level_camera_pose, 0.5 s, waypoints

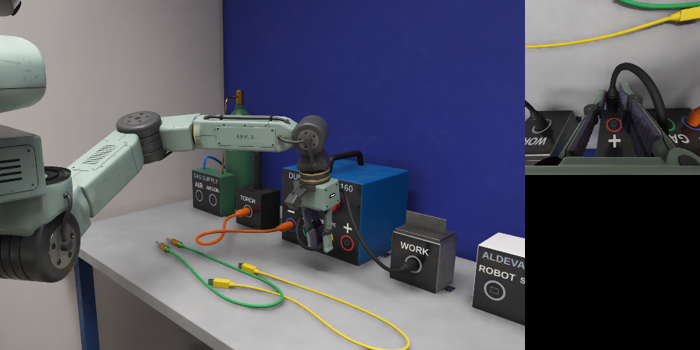R 131 370 965, 13 98 13, -67 -1 74, 21. Base. Camera 450, 0 22 98, 100 0 0
R533593491513598513433499574021 B500500500

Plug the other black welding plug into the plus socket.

R539596498514598514432499573000
